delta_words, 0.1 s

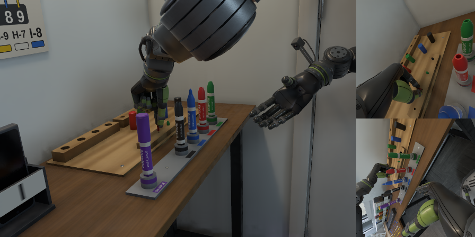R 199 203 743, -67 -8 -74, -49 79 37, 96, tips 15 -12 123, 21 106 124, 4 106 125, -13 107 122, -28 104 102. L -67 254 788, 0 100 -1, 44 0 -90, 0, tips 16 -35 125, 17 -52 126, 7 -44 66, -10 -42 58, -21 -41 53. Camera 1045, -2 30 95, 100 6 0

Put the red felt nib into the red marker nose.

R right 0t500500500 L left 1 up 10t501493498i500503499m500500500r500500501l500500500
